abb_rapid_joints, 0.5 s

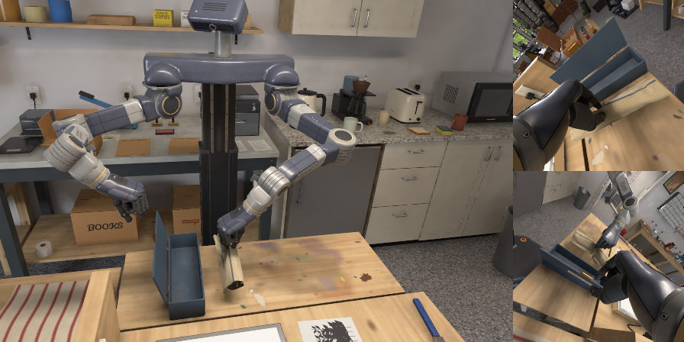R joints 60 80 -76 70 118 -92 -79, 488 -291 237, 0 9 -100, 0 100 9, 5, tips 15 32 125, 16 61 125, 6 44 74, -10 40 66, -22 39 60. L joints 22 74 -93 75 100 -54 -44, 489 -34 115, 0 0 -100, -2 100 0, 0, tips 15 -39 123, 17 -54 124, 6 -45 62, -10 -43 56, -22 -42 51. Torso joints 671. Base. Camera 1336 -169 777, -87 21 -44, 21 98 5
T_ROB_R: MoveAbsJ [60.3,80.4,-76.1,69.7,117.6,-92.4,-78.8], vmax, fine, tool0;
T_ROB_R: g_MoveTo 5.2;
T_ROB_R: Set_thumb [15.0,32.1,124.5];
T_ROB_R: Set_index [15.7,61.1,125.3];
T_ROB_R: Set_middle [6.3,43.5,74.3];
T_ROB_R: Set_ring [-9.7,40.1,66.4];
T_ROB_R: Set_little [-21.6,39.2,59.7];
T_ROB_L: MoveAbsJ [21.7,74.0,-93.0,74.9,100.0,-53.7,-43.7], vmax, fine, tool0;
T_ROB_L: g_MoveTo 0.0;
T_ROB_L: Set_thumb [15.4,-39.3,123.1];
T_ROB_L: Set_index [17.0,-54.0,124.1];
T_ROB_L: Set_middle [6.4,-45.2,62.3];
T_ROB_L: Set_ring [-10.2,-42.6,55.7];
T_ROB_L: Set_little [-21.9,-41.5,51.0];
Set_torso [671.0];
Set_base [0.0,0.0,0.0];

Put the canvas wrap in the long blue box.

T_ROB_R: MoveAbsJ [60.4,80.5,-76.1,69.8,117.7,-92.4,-78.7], vmax, fine, tool0;
T_ROB_R: g_MoveTo 5.3;
T_ROB_R: Set_thumb [14.8,32.3,124.6];
T_ROB_R: Set_index [15.6,61.2,125.3];
T_ROB_R: Set_middle [5.8,43.5,74.0];
T_ROB_R: Set_ring [-9.7,40.1,66.6];
T_ROB_R: Set_little [-21.0,38.5,59.3];
T_ROB_L: MoveAbsJ [12.9,74.9,-91.6,71.1,97.7,-52.2,-37.5], vmax, fine, tool0;
T_ROB_L: Set_thumb [16.2,-45.6,121.1];
T_ROB_L: Set_index [17.5,-49.3,122.6];
T_ROB_L: Set_middle [6.4,-44.6,63.1];
T_ROB_L: Set_ring [-10.2,-42.6,55.8];
T_ROB_L: Set_little [-21.4,-41.3,51.5];
Set_base [0.0,0.2,0.0];
